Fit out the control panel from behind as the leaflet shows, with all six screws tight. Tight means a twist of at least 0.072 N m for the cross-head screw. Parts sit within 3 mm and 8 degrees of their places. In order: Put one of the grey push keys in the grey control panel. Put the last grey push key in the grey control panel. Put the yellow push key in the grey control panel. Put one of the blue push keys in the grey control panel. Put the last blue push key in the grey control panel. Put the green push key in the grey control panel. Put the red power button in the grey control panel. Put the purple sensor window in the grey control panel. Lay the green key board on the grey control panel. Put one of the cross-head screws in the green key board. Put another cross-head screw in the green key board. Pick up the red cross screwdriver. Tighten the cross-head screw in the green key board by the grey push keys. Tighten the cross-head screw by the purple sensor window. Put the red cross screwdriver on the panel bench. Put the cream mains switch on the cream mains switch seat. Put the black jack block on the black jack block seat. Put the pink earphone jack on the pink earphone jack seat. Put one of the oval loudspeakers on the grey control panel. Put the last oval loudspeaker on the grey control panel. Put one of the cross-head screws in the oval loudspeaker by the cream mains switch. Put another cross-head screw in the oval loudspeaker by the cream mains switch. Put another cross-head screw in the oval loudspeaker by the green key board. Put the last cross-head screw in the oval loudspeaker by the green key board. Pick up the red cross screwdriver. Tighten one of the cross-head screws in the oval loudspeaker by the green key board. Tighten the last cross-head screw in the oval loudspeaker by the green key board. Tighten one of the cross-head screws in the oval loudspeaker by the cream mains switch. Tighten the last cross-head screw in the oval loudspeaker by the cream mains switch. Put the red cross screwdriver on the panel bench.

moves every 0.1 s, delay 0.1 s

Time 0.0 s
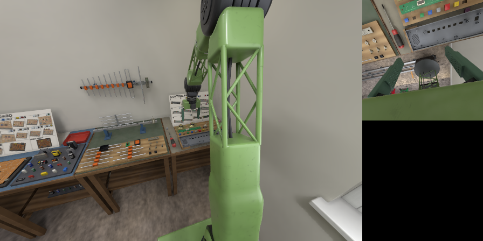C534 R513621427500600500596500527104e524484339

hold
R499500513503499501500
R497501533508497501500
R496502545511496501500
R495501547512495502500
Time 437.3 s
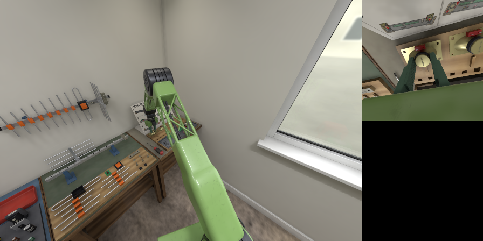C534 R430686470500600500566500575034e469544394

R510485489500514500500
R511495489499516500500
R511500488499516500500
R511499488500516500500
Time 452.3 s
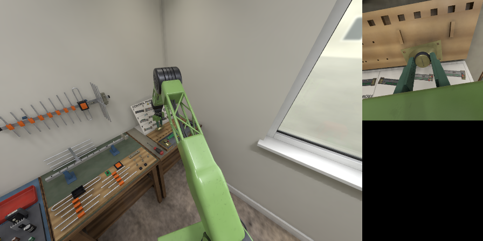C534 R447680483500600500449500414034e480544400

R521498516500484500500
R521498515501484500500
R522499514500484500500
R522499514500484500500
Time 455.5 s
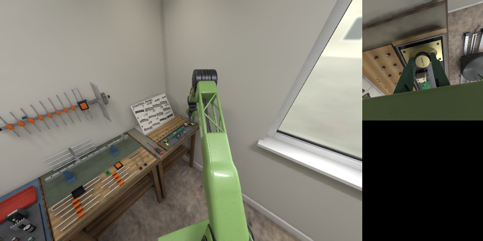C534 R524683504500600501576500435034e527549413

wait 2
R500501500
hold
R500502501
R499501501500500501500
R499502500
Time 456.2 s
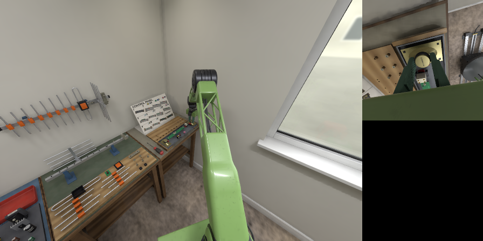C534 R524684505500600501576500435034e527549413

hold
R500501500
R500501500
R500502500
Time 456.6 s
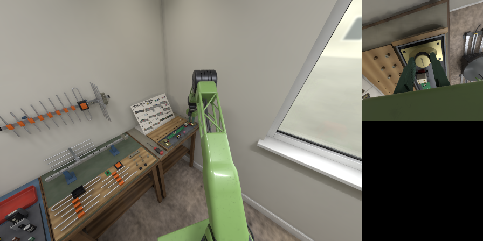C534 R524684504499600501576501435034e527550413

hold
R500501500
R500501500
R500502500
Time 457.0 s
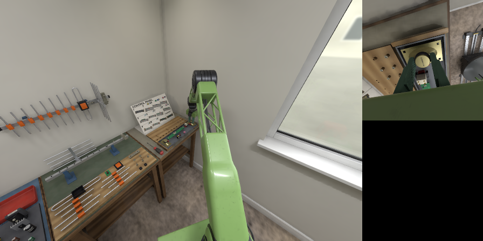C534 R524685504499600501576501435034e527550413

R500502500
hold
R500501500
hold
hold
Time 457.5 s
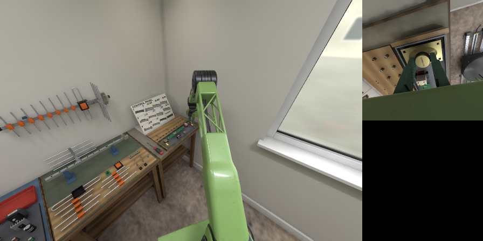C534 R524686504499600501576501435034e527551414

hold
hold
R500501500
hold
R500500500
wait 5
R500500500500500500514
R500500500500500500511
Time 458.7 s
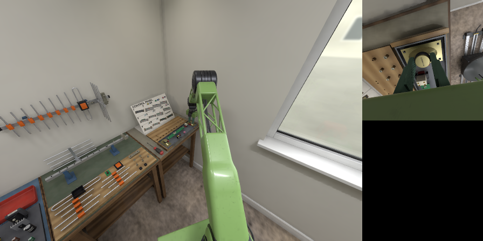C534 R524686504499600500576501435034e527551414

R500498500
R500494500
R500489500
R500487500
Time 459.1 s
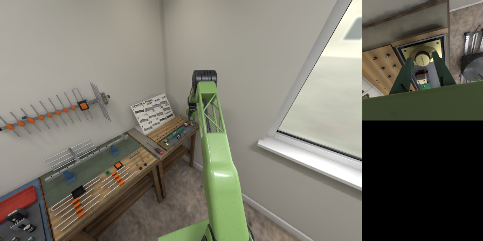C534 R524683504499600501576501435045e527549413

R500488500
R500492500
hold
hold
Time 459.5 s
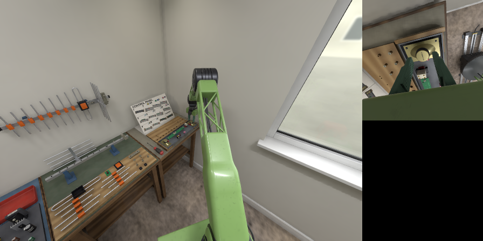C534 R524680504499600500576501435045e528547412

hold
R496500505500494500493
R492500510500488500486
R491501512499486500500
R491501511500486500486
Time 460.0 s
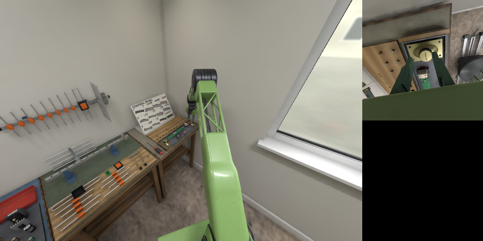C534 R522680507499600500583501444032e526550413

R490502512500486500500
R490500511500486500492
R490500511500486500500
R490501512500488500500
